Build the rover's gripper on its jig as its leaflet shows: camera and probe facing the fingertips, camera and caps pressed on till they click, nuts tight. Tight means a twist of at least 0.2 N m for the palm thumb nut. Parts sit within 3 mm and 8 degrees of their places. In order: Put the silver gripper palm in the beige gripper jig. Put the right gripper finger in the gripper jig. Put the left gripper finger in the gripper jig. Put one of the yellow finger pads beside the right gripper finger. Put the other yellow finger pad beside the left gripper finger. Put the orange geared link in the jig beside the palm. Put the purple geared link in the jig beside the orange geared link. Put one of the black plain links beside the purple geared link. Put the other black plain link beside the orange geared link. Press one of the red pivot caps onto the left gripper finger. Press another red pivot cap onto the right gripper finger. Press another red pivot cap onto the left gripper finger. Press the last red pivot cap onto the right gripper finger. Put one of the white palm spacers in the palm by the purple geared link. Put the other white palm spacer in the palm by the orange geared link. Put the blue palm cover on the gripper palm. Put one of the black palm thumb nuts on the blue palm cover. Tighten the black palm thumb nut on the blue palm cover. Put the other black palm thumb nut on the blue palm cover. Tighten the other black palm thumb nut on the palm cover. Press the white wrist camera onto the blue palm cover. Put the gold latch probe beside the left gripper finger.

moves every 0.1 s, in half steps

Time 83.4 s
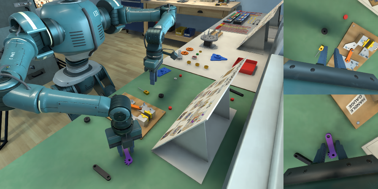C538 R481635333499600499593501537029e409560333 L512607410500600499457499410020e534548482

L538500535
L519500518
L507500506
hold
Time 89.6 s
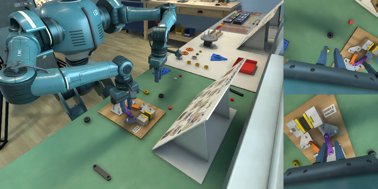C538 R479623377499600500423499436026e418558336 L516607414500600499457500410020e535548487

R479486424500490500500
R473496404500488500500
R472500392500488500500
R469500387500488500500
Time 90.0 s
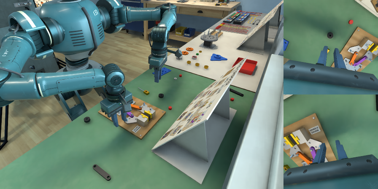C538 R473622355499600500429500429030e405556332 L516607414500600499457500410020e535548487

R469500387500486500500
R469502387500486500500
R469502387500488500500e459488493
R469500389498488500500
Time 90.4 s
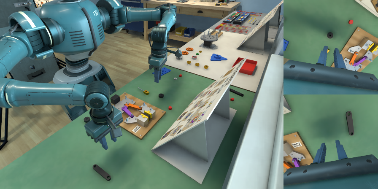C538 R466622331499600501436500423030e394555329 L516608414500600499457500410020e535548487

R472500400498488500500
R478504422498490500500
R485510444500494500500
R493512468500496500500
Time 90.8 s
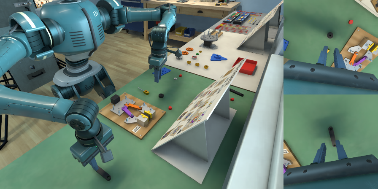C538 R462623316499600501441500419030e390555329 L516607414500600499457500410020e535548487

R497514487
R498510498
R500506500
hold
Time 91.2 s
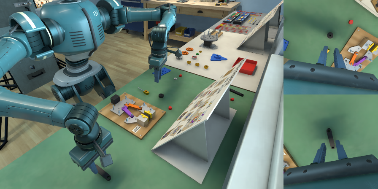C538 R462625315499600500442500419030e390556329 L516607414500600499457500410020e535548487

hold
hold
R500506500
R500516498498500502500
R500534498
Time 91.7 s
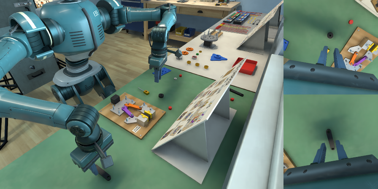C538 R462628315499600500442499419030e390556329 L516607414500600499457500410020e535548487

R500544498500500500500
R498536500
R498520500
R500508500
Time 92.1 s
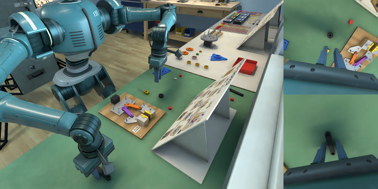C538 R461634315499600500442499419030e391559330 L516607414500600499457500410020e535548487

R500504500
R500502500
R500502500500500500470
hold
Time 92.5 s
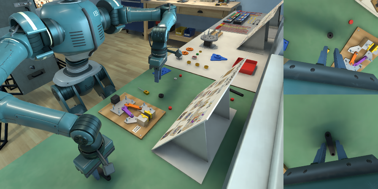C538 R461635315499600500442499419024e391560330 L516607414500600499457500410020e535548487

hold
hold
hold
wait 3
R500488500
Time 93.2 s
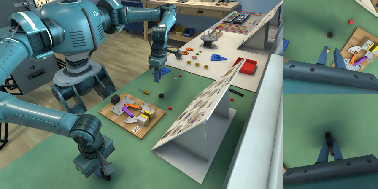C538 R461635315499600500442499419015e391560330 L516607414500600499457500410020e535548487

R502474502
R503452513
R506436528500504500500
R513444556500508500500
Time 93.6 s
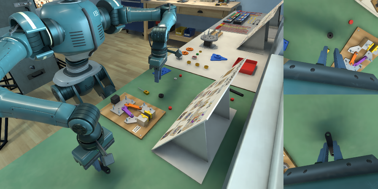C538 R462625318499600500441499419015e390556329 L516607414500600499457500410020e535548487

R517464583500510502500
R522484607500512502500
R525494620502514500500e532494503
R524500626502516500500
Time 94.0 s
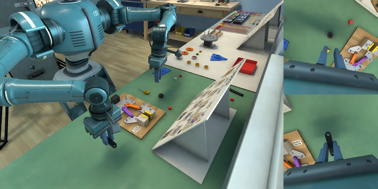C538 R467620339499600499434499425015e394555329 L516607414500600499457500410020e535548487

R525500624502516500500
R525502622500516500500
R524502616500514498500
R518504596502512500500
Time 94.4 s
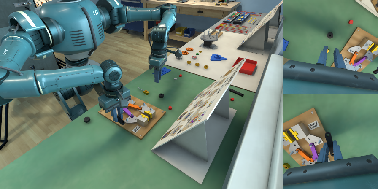C538 R473621365499600499426499433015e406556332 L516608414500600499457500410020e535548487

R514508570502508500500 L500500500
R508512539500506500500
R503516517
R501512504
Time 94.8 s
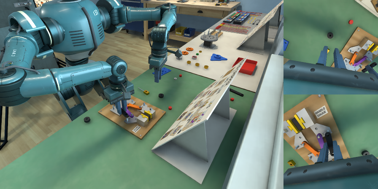C538 R475623375499600499423499437015e413558334 L516608414500600499457500410020e535548487

hold
hold
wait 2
R500502500
R500506500
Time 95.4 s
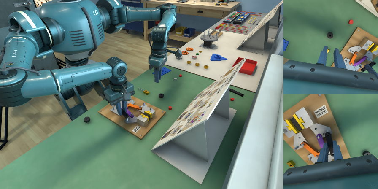C538 R475624375499600499423499436015e413558334 L516608414500600499457500410020e535548487

R500510500500500498500
R500512498
R500512498
R500510500
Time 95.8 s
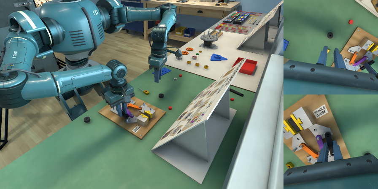C538 R475626375500600500423500436015e413560334 L516608414500600499457500410020e535548487

R500510500
R500510500
R500512500
R500512500
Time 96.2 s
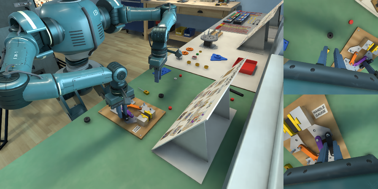C538 R475629375500600500423500436015e413561334 L516608414500600499457500410020e535548487

R500510500
R502510500
R502508500
R500504500
R500504500500500500500
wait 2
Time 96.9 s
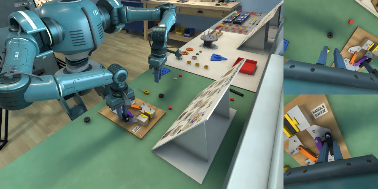C538 R475630375499600500423499436015e413562335 L516608414500600499457500410020e535548487

R500500500
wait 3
R500502500500500500514
R500502500500500500505
L505500505500496500500
